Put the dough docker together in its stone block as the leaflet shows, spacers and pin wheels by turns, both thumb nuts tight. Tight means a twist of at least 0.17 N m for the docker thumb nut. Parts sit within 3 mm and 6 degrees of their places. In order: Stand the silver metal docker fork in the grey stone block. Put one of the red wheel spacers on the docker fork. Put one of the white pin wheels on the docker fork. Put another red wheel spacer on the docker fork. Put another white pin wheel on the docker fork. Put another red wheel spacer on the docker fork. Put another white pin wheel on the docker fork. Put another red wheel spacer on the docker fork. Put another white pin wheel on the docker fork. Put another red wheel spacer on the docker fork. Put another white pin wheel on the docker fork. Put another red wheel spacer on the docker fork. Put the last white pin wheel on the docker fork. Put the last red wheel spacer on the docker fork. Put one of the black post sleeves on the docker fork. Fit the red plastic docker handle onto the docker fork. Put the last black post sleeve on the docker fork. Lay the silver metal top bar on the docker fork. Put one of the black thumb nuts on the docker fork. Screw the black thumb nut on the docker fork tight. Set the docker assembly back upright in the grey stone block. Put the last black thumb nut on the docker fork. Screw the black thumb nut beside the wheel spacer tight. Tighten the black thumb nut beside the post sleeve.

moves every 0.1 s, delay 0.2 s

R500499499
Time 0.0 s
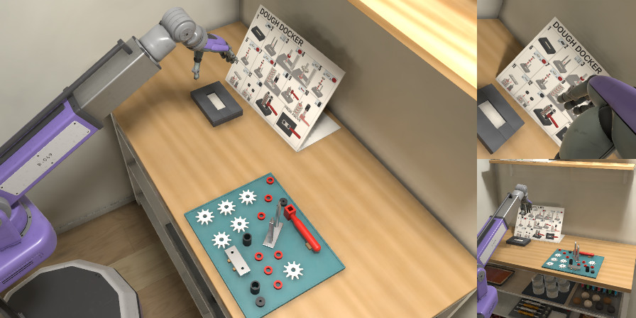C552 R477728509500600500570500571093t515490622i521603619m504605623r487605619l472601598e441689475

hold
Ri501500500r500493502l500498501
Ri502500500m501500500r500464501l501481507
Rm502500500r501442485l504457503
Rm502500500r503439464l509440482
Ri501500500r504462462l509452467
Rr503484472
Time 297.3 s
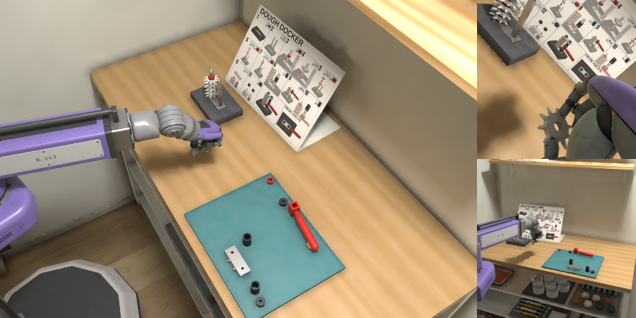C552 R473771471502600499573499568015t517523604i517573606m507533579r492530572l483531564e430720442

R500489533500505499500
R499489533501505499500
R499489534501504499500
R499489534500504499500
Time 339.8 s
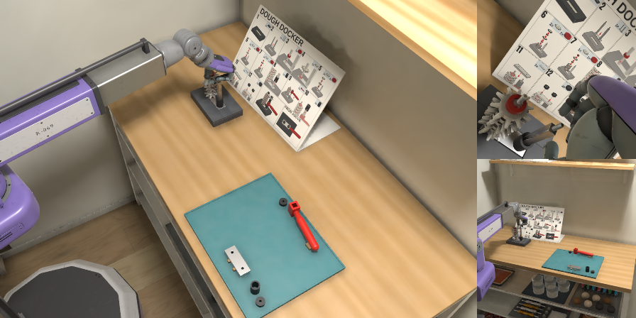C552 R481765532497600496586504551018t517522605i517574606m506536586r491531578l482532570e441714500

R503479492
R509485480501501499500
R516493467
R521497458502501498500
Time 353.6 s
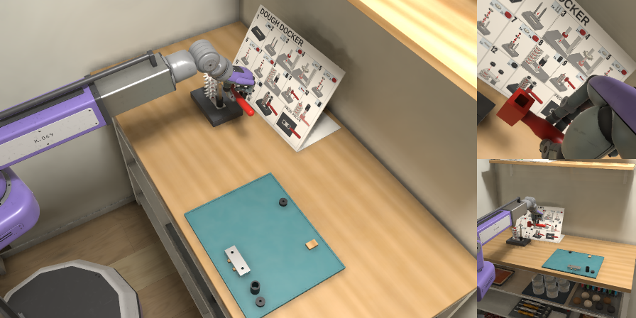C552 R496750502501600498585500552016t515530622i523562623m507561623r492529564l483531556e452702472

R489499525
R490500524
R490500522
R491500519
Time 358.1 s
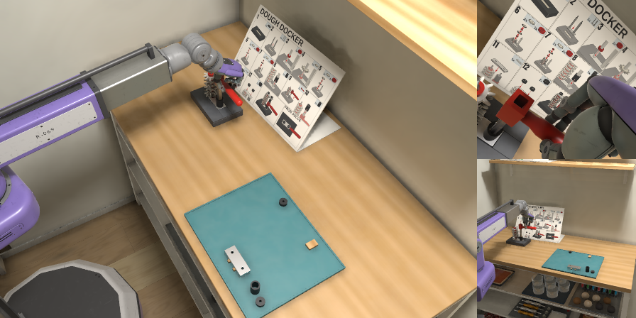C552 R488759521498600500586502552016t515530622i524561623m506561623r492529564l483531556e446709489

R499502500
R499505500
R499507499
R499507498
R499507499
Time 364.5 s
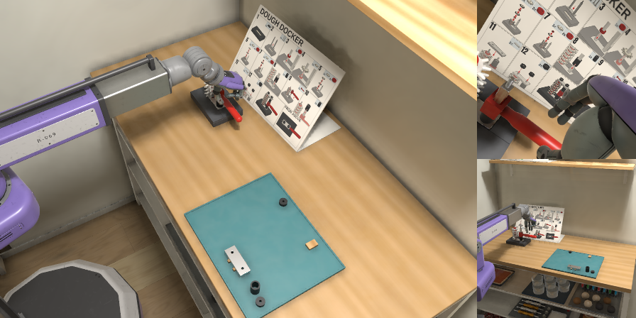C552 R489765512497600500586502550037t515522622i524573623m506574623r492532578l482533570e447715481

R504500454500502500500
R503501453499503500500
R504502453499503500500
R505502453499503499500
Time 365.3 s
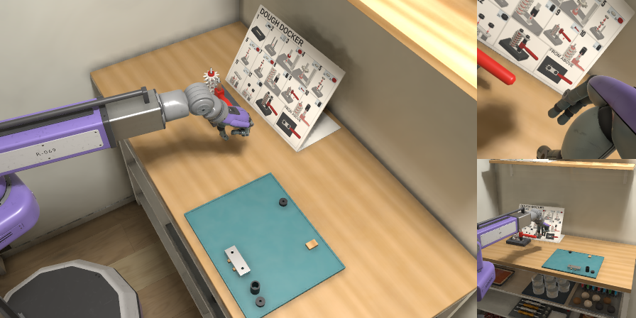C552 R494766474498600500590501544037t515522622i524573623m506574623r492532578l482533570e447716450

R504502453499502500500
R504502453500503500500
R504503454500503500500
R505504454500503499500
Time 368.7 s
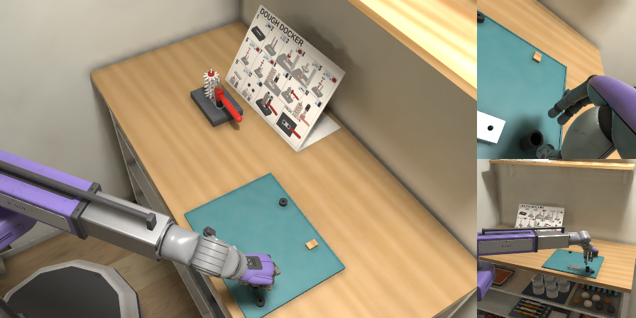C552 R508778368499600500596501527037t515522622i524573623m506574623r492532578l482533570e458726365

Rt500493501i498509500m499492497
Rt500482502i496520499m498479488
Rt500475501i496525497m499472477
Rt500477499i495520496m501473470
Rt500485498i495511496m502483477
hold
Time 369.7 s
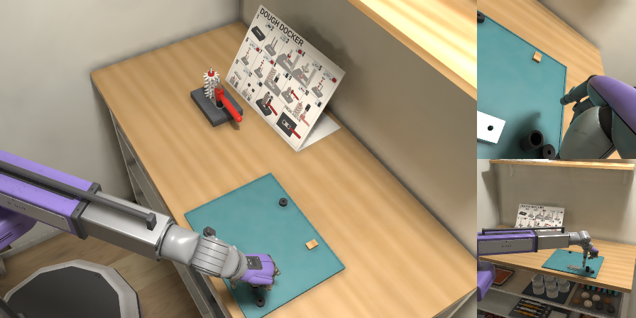C552 R508778368499600500596501527064t515491622i516603619m506537588r492532578l482533570e458726366

R500507501t500510500i499491503
R499507500t500510500i499490503
R499507500t500510496i499490497
R499507500t500511489i500489491
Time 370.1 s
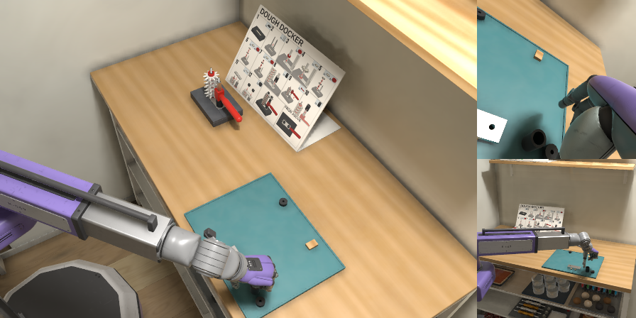C552 R508780368499600500596501527052t515499622i515596621m506536587r492532578l482533570e458727366

R500507500t500510487i501490485
R500507500t501509489i502490487
R500508501t501509493i502490492
R499507501t501505497i501496497
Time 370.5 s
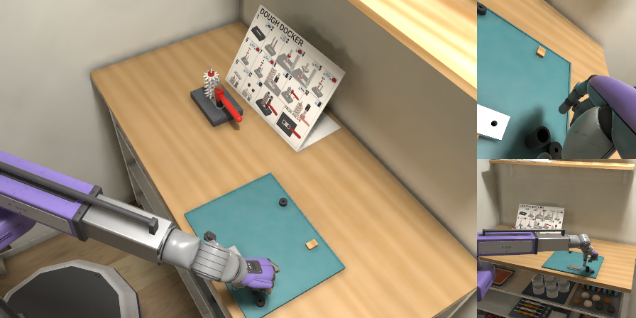C552 R508783368499600500596501527031t515512611i515582610m506536587r492532578l482533570e458730365

R499507500t500505497i500498499
R500507500t500500499i500498499
R500505500t500503500i500495499m500500498r500499498l500499499
Rt500501500i500499500m500500499r500499500l500500501
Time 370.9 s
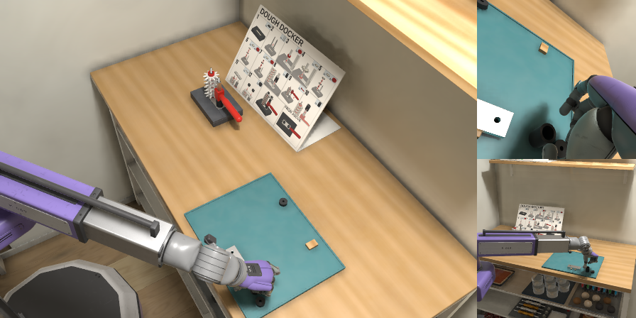C552 R508786368499600500596501527021t516520606i517575605m506536587r492532578l482533570e458733365

Ri500499500l500500501
Rt500505499i500496499m500499499r500500498l501500499
Rt500501499i500500501m500500501r499500500l500500501
R499500501i500501500l500500501
R499503501r500500501
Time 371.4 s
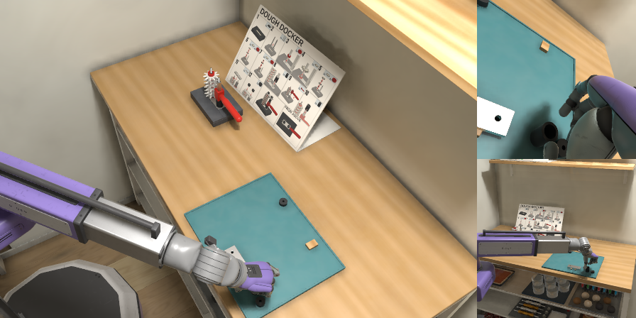C552 R508787368499600500596501527017t516522605i517572605m506536586r492531578l482532570e459734365

R498506501
R498508501
R499508500
R500508500
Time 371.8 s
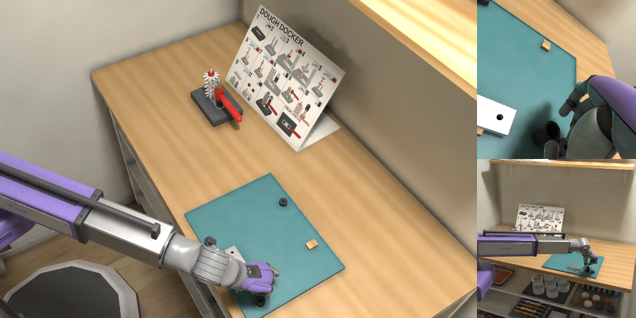C552 R508789368499600500596501527017t516522605i517573605m506536587r491531579l482532571e458735365

R500507501
R499504501
hold
hold
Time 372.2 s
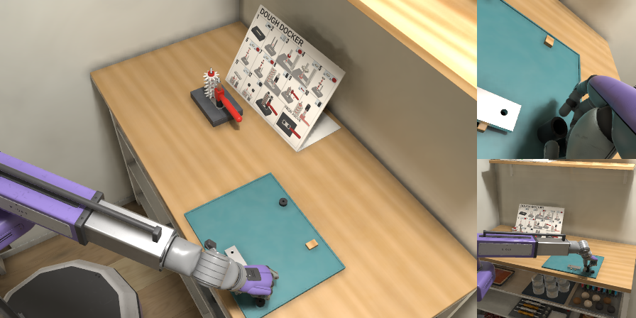C552 R507792368499600500596501527017t516522605i517573605m506536587r491531579l482532571e458738365

hold
Rt501503499i500497500
Rt501505499i500495500
hold
Rt500503500i500495500
Ri501495500
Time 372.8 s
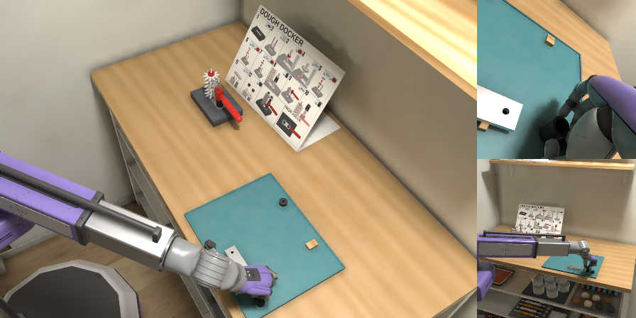C552 R507793368499600500596501527014t517525604i517571605m506536587r491531579l482532571e458738365

Rt500502500i501495499
Rt501502500i501495499
Rt500499500i500499500r500500499
Rt500501499i500497499m500500498r500500497l501500498
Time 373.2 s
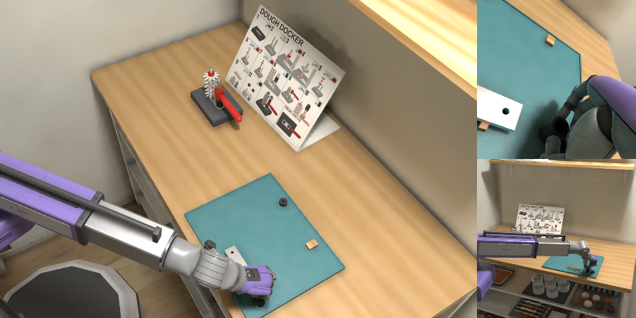C552 R507793368499600500596501527008t517528604i518565605m506536587r491531579l482532571e458738365

Rt500502499m501498496r500499496l502499496
Rt500504499i500496498m501498496r500499496
Ri501496498m500498496r500499496l501499496
Rm500498496r500499496l501500497
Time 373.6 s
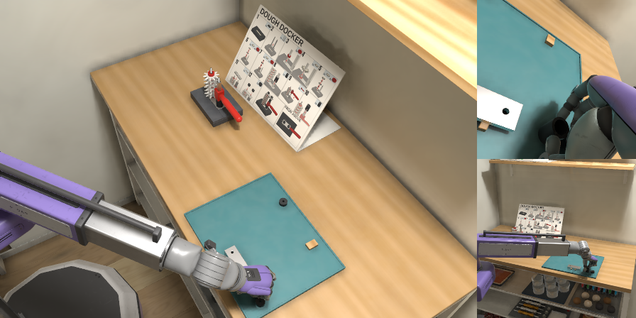C552 R507793368499600500596501527006t518528604i518564605m506535585r492531577l482532569e458738365

Rm500499496r500499496l501500497
Rm500499496r500499496l501500497
hold
Rm500500497r500500497
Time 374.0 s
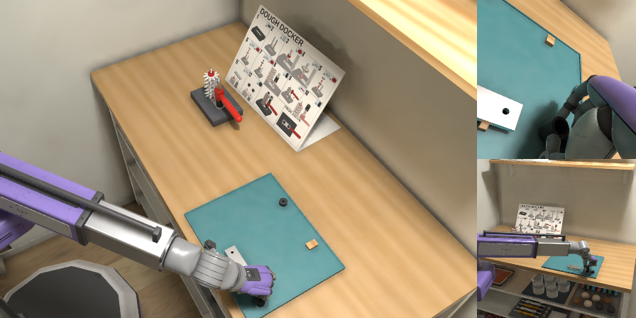C552 R507793368499600500596501527004t518529604i518564605m507533580r492530572l483531564e458738365

hold
hold
Rr500500497
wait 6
R500496500
R500492501
R499489501
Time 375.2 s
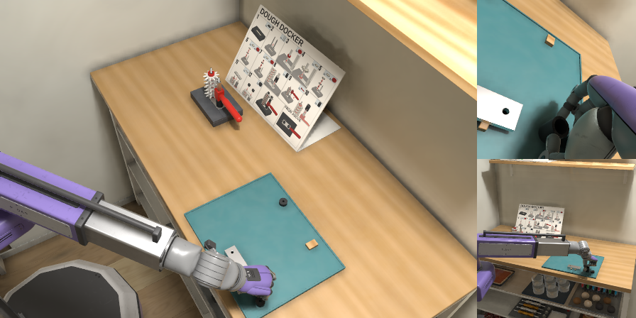C552 R507793368499600500596501527004t518530604i518565605m507533576r492529569l483531561e458738365

R499488502
R499484505
R499480508500499500500
R498478512
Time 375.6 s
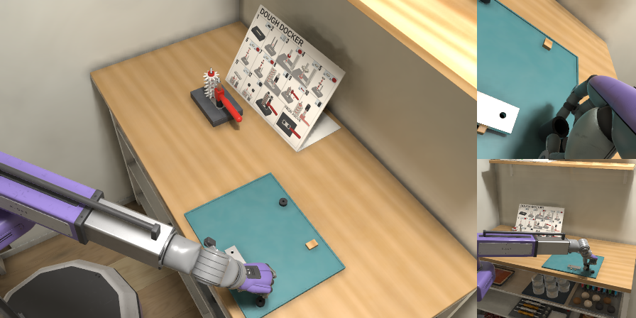C552 R507789368499600500596501527004t518530604i518565605m507533576r492529569l483531561e458735366

R497479516500499500500
R495483524500498500500
R492488532500498500500
R492490540500498500500
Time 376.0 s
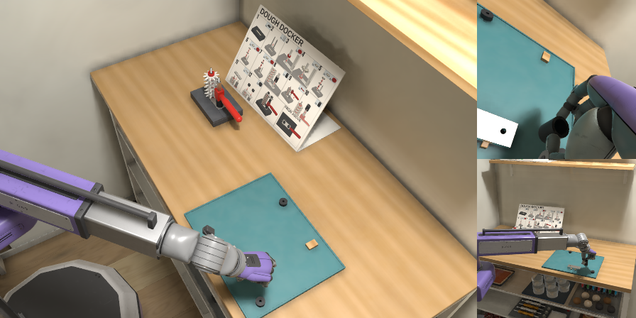C552 R507781373500600500596501528004t518530604i518565605m507533576r492529569l483531561e457729369

R492490545500498500500
R492490547500497500500
R491490548
R491491546501497500500
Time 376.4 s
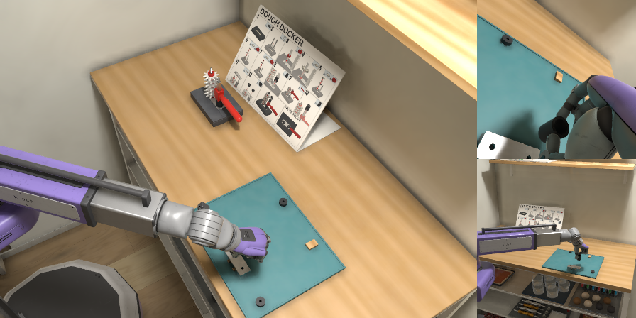C552 R504777387500600499595501530004t518530604i518565605m507533576r492529569l483531561e454725382

R491491546
R491490546500497501500
R490490547500497501500
R490491547
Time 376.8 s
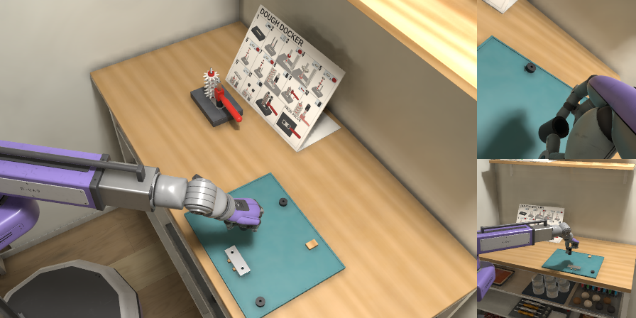C552 R500773406500600499594501534004t518530604i518565605m507533576r492529569l483531561e450722397

R490490547501498500500
R491489546501497500500
R491488547500497500500
R491489547500497500500
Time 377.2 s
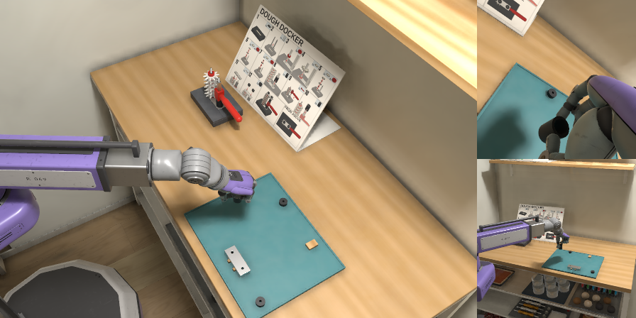C552 R496769425499600499593501537004t518530604i518565605m507533576r492529569l483531561e446718412

R491490547501497500500
R491491547501497500500
R491491547
R491490548500498500500
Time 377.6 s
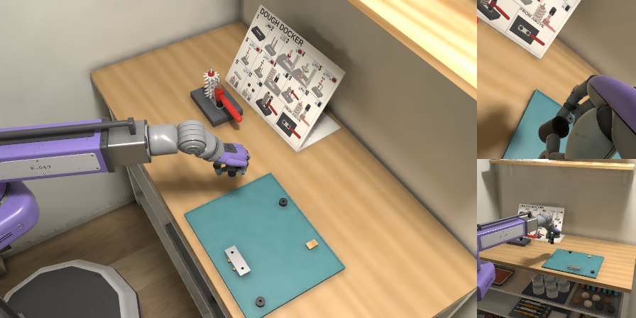C552 R492765445499600499591502540004t518530604i518565605m507533576r492529569l483531561e443715427

R492489547500497500500
R493489547501497501500
R493490547501497501500
R492490547501497500500
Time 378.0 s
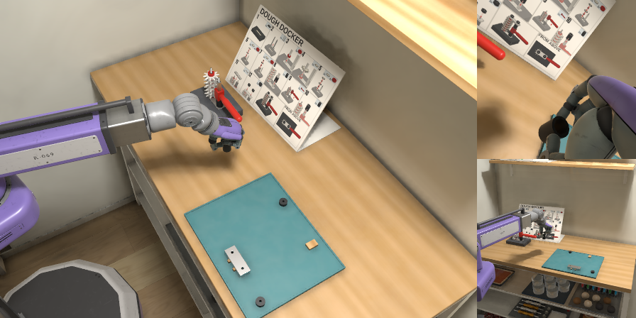C552 R488761464499600498590502543004t518530604i518565605m507533576r492529569l483531561e441712442

R491490547
R490490546500498500500
R489490546500497500500
R490490545501497500500
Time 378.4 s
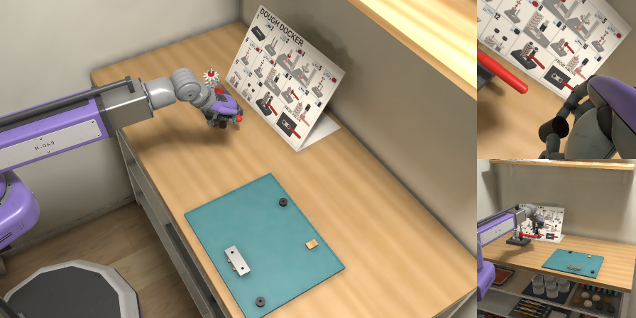C552 R485757483499600499589502546004t518530604i518565605m507533576r492529569l483531561e439709457

R491491543501498500500
R495493538501498500500
R498495534
R500497531
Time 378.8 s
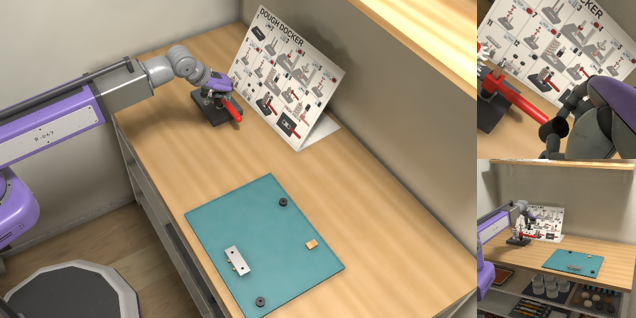C552 R480754502498600498587502549004t518530604i518565605m507533576r492529569l483531561e437705473

R500499530
R501500530500500500500
R501500531
R502499529
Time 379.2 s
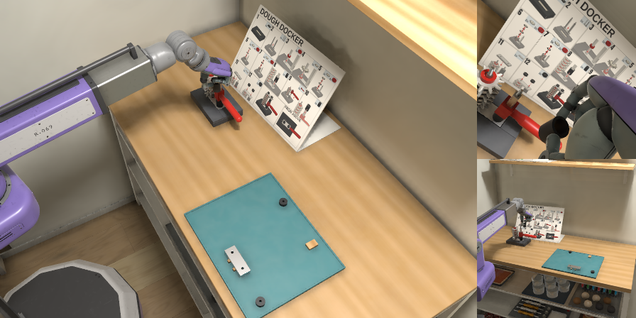C552 R480753515498600498586502550004t518530604i518565605m507533576r492529569l483531561e438704484

R502499525
R502500520
R502502515
R502504508
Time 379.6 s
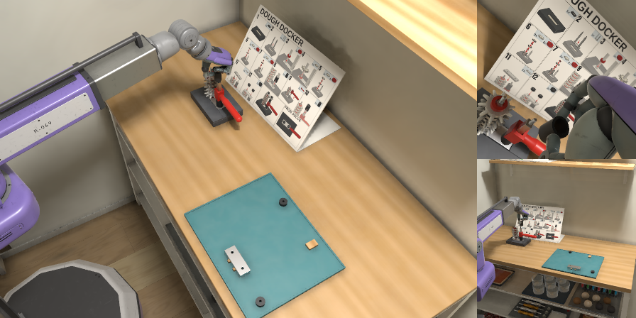C552 R480753528498600498586502550004t518530604i518565605m507533576r492529569l483531561e439704495

R500506503
hold
hold
R500499499
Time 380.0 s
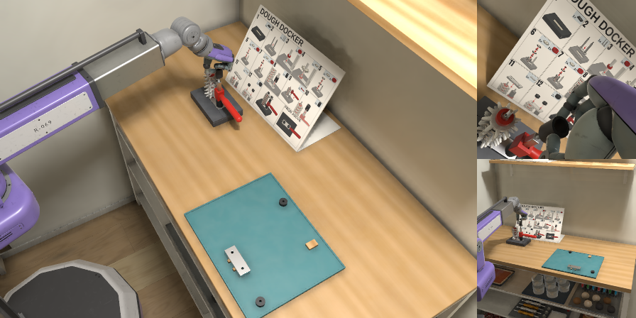C552 R481755532498600498586502550004t518530604i518565605m507533576r492529569l483531561e440706500

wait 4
R499499497
hold
hold
hold
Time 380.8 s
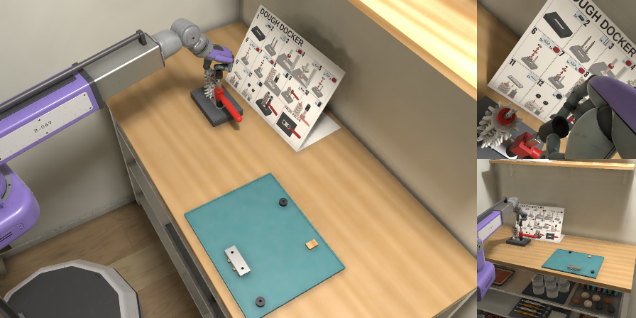C552 R481755532498600498586502550004t518530604i518565605m507533576r492529569l483531561e440706499

R500500500
R500503500
R500505500
R499506499
R499506499
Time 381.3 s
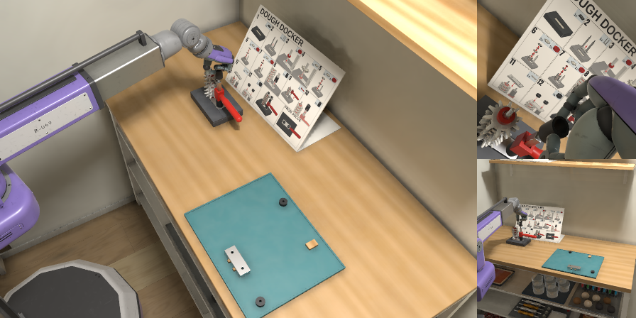C552 R481756532498600498586502550004t518530604i518565605m507533576r492529569l483531561e440707499

R500505499
hold
R500500499
hold
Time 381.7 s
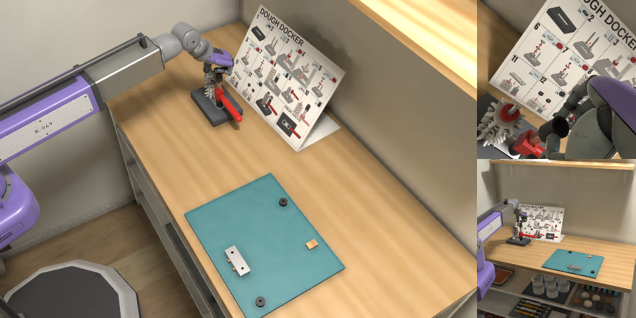C552 R481759532498600498586502550004t518530604i518565605m507533576r492529569l483531561e440709499

hold
R499499499
R499500499
R499501499
R499501499
hold
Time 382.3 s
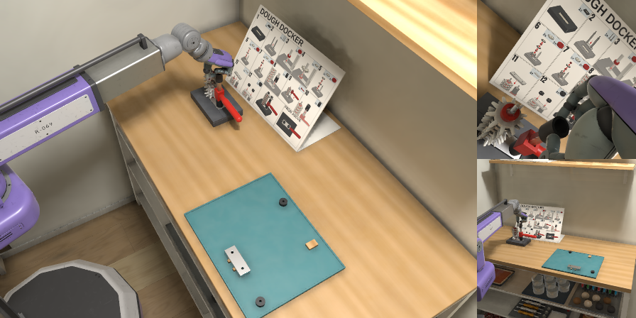C552 R481759532498600498586502550004t518530604i518565605m507533576r492529569l483531561e440710499

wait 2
R499500498
R499502498
R499503498
R500503499
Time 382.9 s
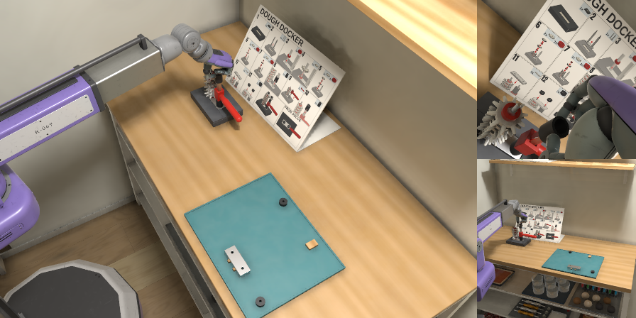C552 R481760532498600498586502550004t518530604i518565605m507533576r492529569l483531561e440710499

R500502499
R500502499
hold
R499500499
